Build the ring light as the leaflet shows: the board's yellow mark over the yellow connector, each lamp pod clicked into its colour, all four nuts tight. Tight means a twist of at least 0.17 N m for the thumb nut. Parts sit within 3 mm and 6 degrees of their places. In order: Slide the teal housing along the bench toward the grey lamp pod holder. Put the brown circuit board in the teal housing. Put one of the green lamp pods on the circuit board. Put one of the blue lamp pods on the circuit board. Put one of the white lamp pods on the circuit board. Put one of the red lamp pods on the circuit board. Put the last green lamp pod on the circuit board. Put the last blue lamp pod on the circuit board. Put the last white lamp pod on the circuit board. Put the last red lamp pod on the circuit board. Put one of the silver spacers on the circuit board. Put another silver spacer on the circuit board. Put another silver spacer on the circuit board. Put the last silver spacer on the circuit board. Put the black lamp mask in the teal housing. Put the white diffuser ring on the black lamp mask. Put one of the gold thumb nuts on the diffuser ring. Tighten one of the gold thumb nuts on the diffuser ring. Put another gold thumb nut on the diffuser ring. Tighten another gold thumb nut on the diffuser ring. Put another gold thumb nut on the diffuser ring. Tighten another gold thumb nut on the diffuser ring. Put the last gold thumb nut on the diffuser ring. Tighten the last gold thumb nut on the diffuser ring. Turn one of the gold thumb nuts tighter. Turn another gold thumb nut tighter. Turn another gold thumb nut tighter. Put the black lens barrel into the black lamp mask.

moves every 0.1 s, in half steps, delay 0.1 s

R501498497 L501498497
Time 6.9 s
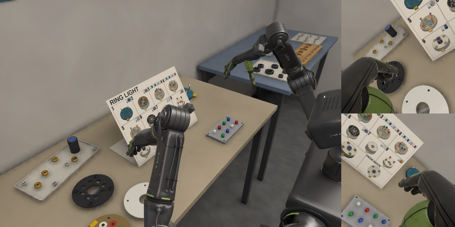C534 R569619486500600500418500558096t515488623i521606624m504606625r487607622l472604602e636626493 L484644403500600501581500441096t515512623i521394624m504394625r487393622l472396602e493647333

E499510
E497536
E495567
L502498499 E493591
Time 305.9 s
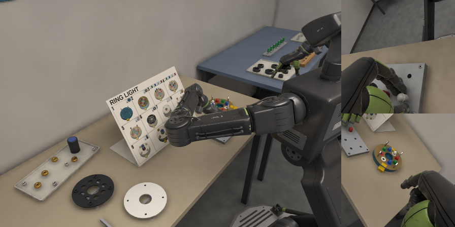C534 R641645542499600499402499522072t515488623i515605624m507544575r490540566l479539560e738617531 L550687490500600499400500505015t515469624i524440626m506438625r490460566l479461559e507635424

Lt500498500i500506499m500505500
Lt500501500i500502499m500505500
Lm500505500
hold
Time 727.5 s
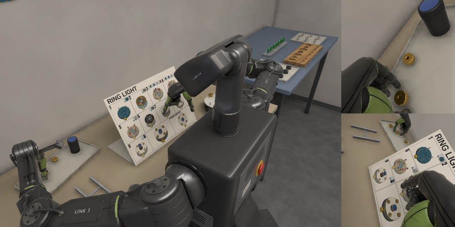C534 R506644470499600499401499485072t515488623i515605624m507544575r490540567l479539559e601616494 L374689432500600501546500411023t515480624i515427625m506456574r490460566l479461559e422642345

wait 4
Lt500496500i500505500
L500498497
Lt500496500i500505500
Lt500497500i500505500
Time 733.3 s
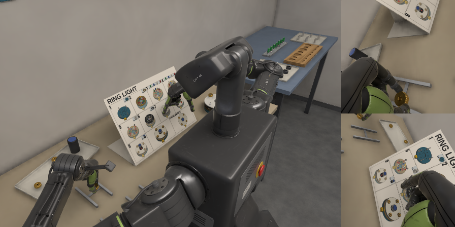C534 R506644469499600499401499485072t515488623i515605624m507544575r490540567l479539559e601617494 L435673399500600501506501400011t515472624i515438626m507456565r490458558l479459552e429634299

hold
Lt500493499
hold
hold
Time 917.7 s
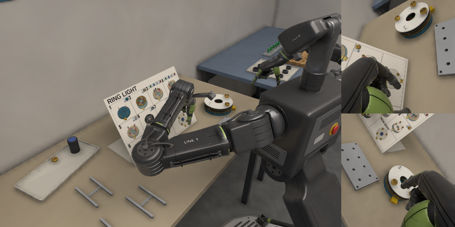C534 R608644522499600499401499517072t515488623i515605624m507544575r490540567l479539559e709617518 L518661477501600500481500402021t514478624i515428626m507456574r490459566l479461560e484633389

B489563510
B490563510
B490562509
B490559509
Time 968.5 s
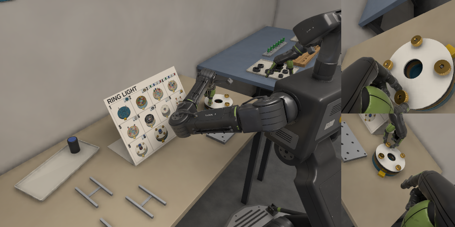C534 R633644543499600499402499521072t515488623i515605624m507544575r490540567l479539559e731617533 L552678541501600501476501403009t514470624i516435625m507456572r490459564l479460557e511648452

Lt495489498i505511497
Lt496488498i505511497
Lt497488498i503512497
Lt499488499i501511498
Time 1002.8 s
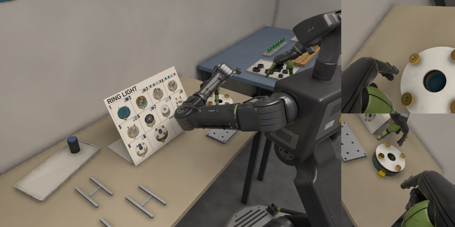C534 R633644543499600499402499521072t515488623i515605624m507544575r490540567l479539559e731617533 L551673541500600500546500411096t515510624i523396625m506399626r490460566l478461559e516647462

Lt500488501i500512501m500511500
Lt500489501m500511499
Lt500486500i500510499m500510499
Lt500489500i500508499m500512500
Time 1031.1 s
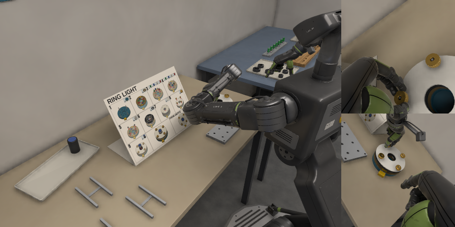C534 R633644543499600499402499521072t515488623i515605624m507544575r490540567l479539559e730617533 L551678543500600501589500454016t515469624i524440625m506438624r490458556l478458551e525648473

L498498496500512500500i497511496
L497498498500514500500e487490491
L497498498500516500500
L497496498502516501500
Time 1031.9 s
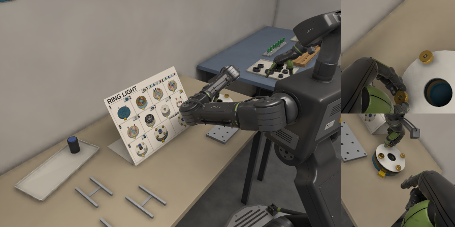C534 R633644543499600499402499521072t515488623i515605624m507544575r490540567l479539559e730617533 L551678542500600500578500437016t516469624i523439625m506438624r490457556l478458551e521646469

L497496498500516500500
L497496498502516501500
L498498499502516501500
L498498499501516498500
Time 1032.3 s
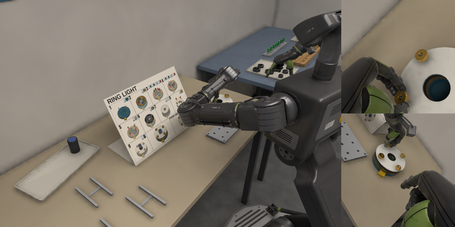C534 R633644543499600499402499521072t515488623i515605624m507544575r490540567l479539559e730617533 L551678542500600500570500429016t516469624i523439625m506438624r490457556l478458551e519646467

L498496499501516498500
L498496499500516500500
L498496499500516500500
L498496499502516501500
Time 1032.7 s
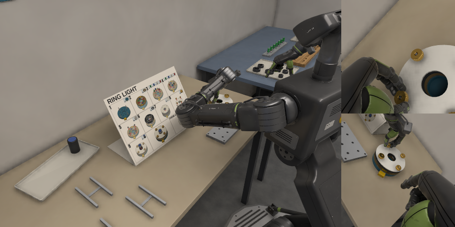C534 R633644543499600499402499521072t515488623i515605624m507544575r490540567l479539559e730617533 L551678542500600500561500421016t516469624i523439625m506438624r490457556l478458551e517646464

L497496498502516501500t500473490
L498496499501516498500
L497496501501516498500
L497496501500516500500
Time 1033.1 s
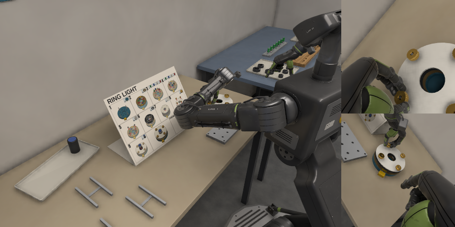C534 R633644543499600499402499521072t515488623i515605624m507544575r490540567l479539559e730617533 L551678542500600500551500414016t516469624i523439625m506438624r490457556l478458551e515645462

L498496499502516501500
L498496499502516501500
L497498498500518500500
L497498498501518498500e490490486
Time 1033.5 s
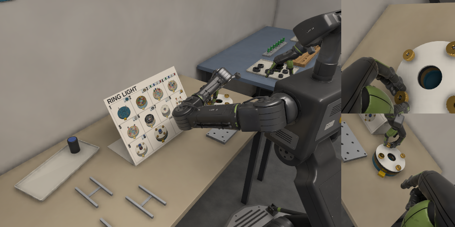C534 R633644543499600499402499521072t515488623i515605624m507544575r490540567l479539559e731617533 L552678542500600500541500409016t516469624i523439625m506438624r490457556l478458551e514645460

L497498498503516499500
L498498499502516501500t498473489
L498496499500516500500
L498496499500516500500
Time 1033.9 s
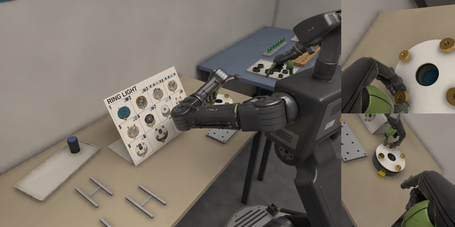C534 R633644543499600499402499521072t515488623i515605624m507544575r490540567l479539559e731617533 L552679542500600501529500404016t517469624i523439625m506438624r490457556l478458551e512644457

L498496499502516501500
L498496499502514501500
L498496499501510498500
L498496499501506498500
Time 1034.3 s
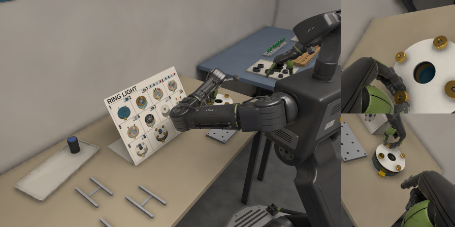C534 R633644543499600499402499521072t515488623i515605624m507544575r490540567l479539559e731617533 L552678542500600500519500402016t517469624i523439625m506438624r490457556l478458551e511643456

L498498499500506500500t496474489
L498498499502506501500
L498496499502506501500
L498496499500506500500
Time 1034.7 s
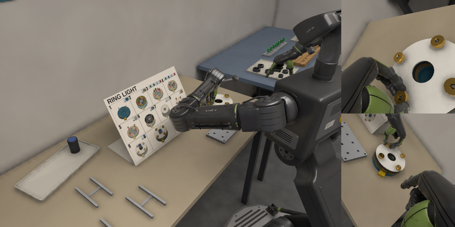C534 R633644543499600499402499521072t515488623i515605624m507544575r490540567l479539559e731617533 L552678542501600500515500401016t517469624i523439625m506438624r490457556l478458551e511643455

L498498499500506500500
L498498499502506501500
L498498499500506500500
L498498499500506500500
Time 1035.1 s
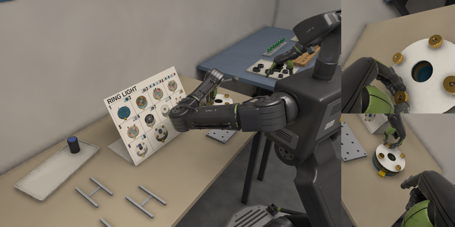C534 R633644543499600499402499521072t515488623i515605624m507544575r490540567l479539559e731617533 L552679542500600500511500401016t517469624i523439625m506438624r490457556l478458551e510643454

L497496501500508500500t495474489
L498496499500510500500
L496496499503514499500i499511496
L497496498503516499500
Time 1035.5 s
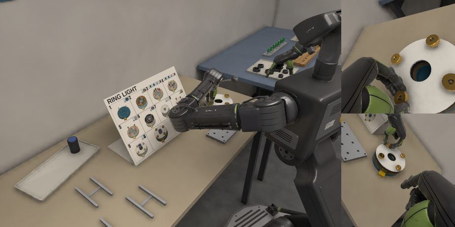C534 R633644543499600499402499521072t515488623i515605624m507544575r490540567l479539559e731617533 L552678542501600500506500400015t517469624i523439625m506438624r490457556l478458551e510643454

L498498499500516500500
L498496499500518500500
L498496499502518501500t494475490i498509497m500512495
L498496499502516501500
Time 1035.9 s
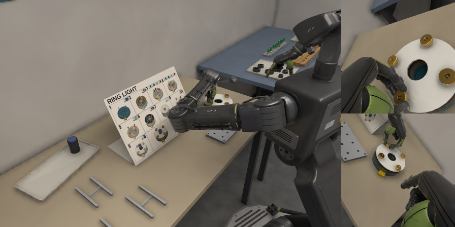C534 R633644543499600499402499521072t515488623i515605624m507544575r490540567l479539559e731617533 L552678542501600500494500400014t517468624i524440624m506437624r490457556l478458551e509642453

L498496499500516500500
L498496499500514500500
hold
L498496499501506498500t493475490
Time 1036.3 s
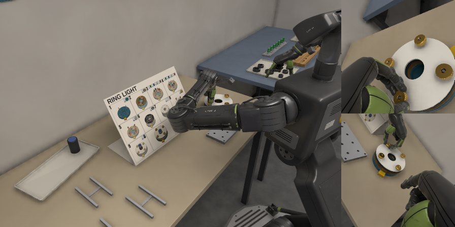C534 R633644543499600499402499521072t515488623i515605624m507544575r490540567l479539559e731617533 L552679541500600500483500401014t517468624i524440624m506437624r490457556l478458551e509642452

L498496499501508498500
L498496499502508501500
L498496499502506501500
L497496501500506500500
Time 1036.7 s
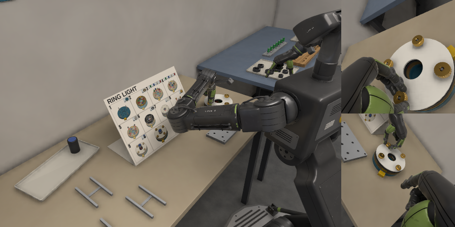C534 R633644543499600499402499521072t515488623i515605624m507544575r490540567l479539559e731617533 L552678541501600500479500402014t517468624i524441624m506437624r490457556l478458551e509642452

L497496501500506500500t492475489
L498496499500506500500
L498496499500508500500
L498496499
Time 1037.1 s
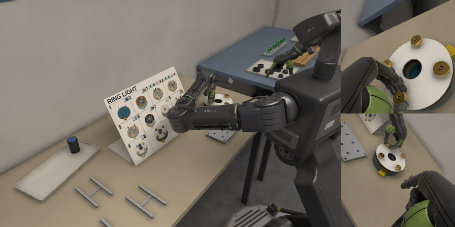C534 R633644543499600499402499521072t515488623i515605624m507544575r490540567l479539559e731617533 L552678541501600500476500403014t516468624i524441624m506437624r490457556l478458551e509642452

L498496499502506501500
L499496497502508501500i498507498m500514494
hold
L498496499501506498500
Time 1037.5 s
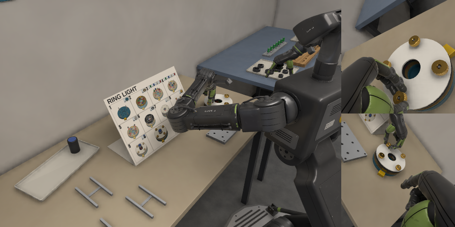C534 R633644543499600499402499521072t515488623i515605624m507544575r490540567l479539559e731617533 L552678541500600500471500404014t516468624i524441624m506437625r490457556l478458551e509642452

L498496499501508498500
L499498497500498500500
hold
hold
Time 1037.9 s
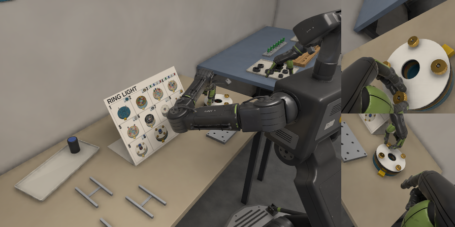C534 R633644543499600499402499521072t515488623i515605624m507544575r490540567l479539559e731617533 L552678542501600501470501405014t516468624i524440625m506436625r490457556l478458551e509642452

hold
Lt492476490i499508497m500515493
hold
hold
hold
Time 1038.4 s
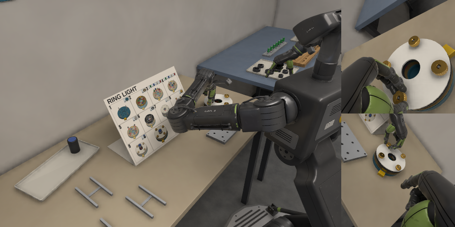C534 R633644543499600499402499521072t515488623i515605624m507544575r490540567l479539559e731617533 L552678541501600500471501404014t515468624i524441625m506436625r490457556l478458551e509642452

hold
hold
hold
hold
hold
hold
Lt494476490i499506498
hold
hold
hold
hold
hold
hold
hold
hold
hold
hold
hold
Lt495476490m499516492
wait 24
Lt496476490i499505499m500517492
hold
hold
hold
hold
hold
hold
hold
hold
hold
hold
hold
hold
hold
hold
hold
hold
hold
hold
hold
Lt497476490m499517491
hold
hold
hold
hold
hold
L499496497502504501500
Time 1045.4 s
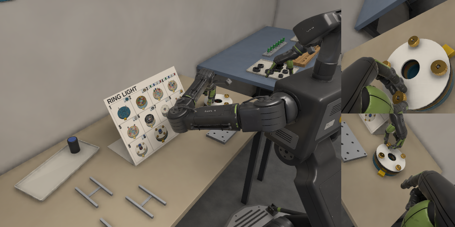C534 R633644543499600499402499521072t515488623i515605624m507544575r490540567l479539559e731617533 L552679541501600500471500404014t515467623i524441625m505436624r490457556l478458551e509642452

L499496497502510501500
L499498497500512500500
L499498497500510500500
L499496497500510500500
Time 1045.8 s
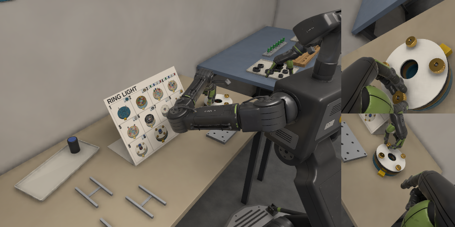C534 R633644543499600499402499521072t515488623i515605624m507544575r490540567l479539559e731617533 L552679541500600501465501406013t516467623i524442625m505436624r490457556l478458551e509642452

L499496497500512500500
L501498498500512500500
L501498498500512500500
L501496498500512500500
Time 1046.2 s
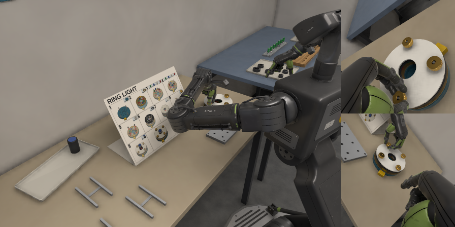C534 R633644543499600499402499521072t515488623i515605624m507544575r490540567l479539559e731617533 L552679541500600500458500409013t517467623i524442625m505437624r490457556l478458551e509642452

L501496498500510500500
L501496498500508500500t493477491i498505498
L501496498500506500500
L501496498500506500500
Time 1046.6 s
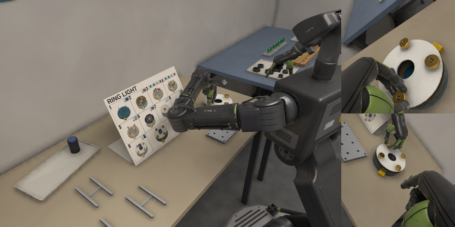C534 R633644543499600499402499521072t515488623i515605624m507544575r490540567l479539559e731617533 L552679541500600500452500412013t517467623i524441625m504437624r490457556l478458551e509641452

hold
L499498497500504500500
L499498497502506501500t492477490m501517492
hold
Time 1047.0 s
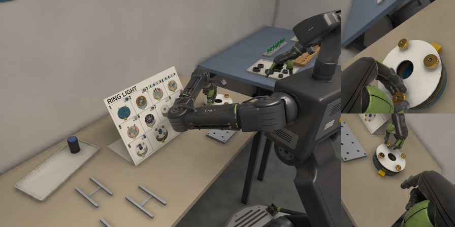C534 R633644543499600499402499521072t515488623i515605624m507544575r490540567l479539559e731617533 L552679541500600500450500413013t517467624i523442625m504437624r490457556l478458551e509641453

L499498497500504500500
L497498498500504500500t493477490i500502499
L496498499500504500500
L496498499500504500500
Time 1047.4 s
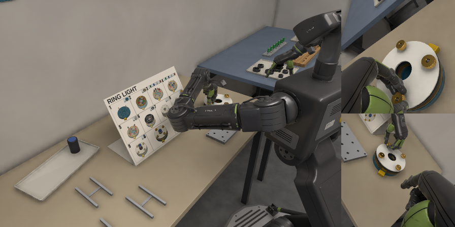C534 R633644543499600499402499521072t515488623i515605624m507544575r490540567l479539559e731617533 L552679541500600500447500415012t515467624i523444624m506436624r490457556l478458551e509642453

hold
L496498499500502500500t493477490i500501500
hold
hold
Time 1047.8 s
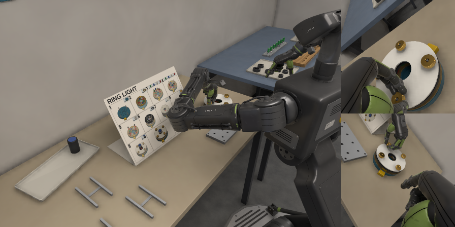C534 R633644543499600499402499521072t515488623i515605624m507544575r490540567l479539559e731617533 L552679541500600500446500416012t515466623i523444624m506436624r490457556l478458551e509642453

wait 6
Lt492477490i500499500m499518491
hold
hold
Lt494478491i498508497m500516493
hold
Lt494477490i499505498m499517492
L497498498
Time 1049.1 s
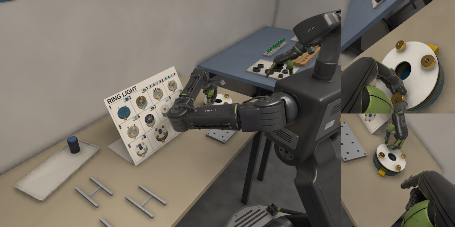C534 R633644543499600499402499521072t515488623i515605624m507544575r490540567l479539559e731617533 L552679541501600500446500416011t515466623i522446623m507436624r490457556l478458551e509642453

hold
Li500501500
Lm500518491
Lt496480492m500517492
Lt498491497m501508497
Lt500501500i500499500m500499500
Lt500502500i500497500m500498500
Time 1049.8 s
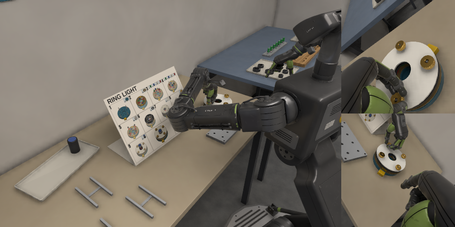C534 R633644543499600499402499521072t515488623i515605624m507544575r490540567l479539559e731617533 L552678541500600500445500416010t514467623i522448622m505435624r490457556l478458551e509642453

Lt499504500i500495500m499496500
Lt499511500i501485502m500490500r500501502l500501501
Lt500512500i501481502m501490500r500502506l500502505
Lt501508501i501485502m501496501r500501505l500501504
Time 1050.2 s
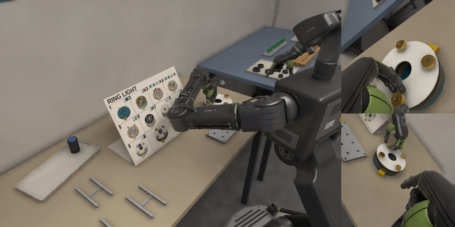C534 R633644543499600499402499521072t515488623i515605624m507544575r490540567l479539559e731617533 L552678541500600500446500416027t514475624i523437624m505428624r490458557l478459551e509642453

Lt501502501i500494501m501502501r500501503l500501503
Lr500500502l501502503
hold
L499498497500498500500r500500502l501501502
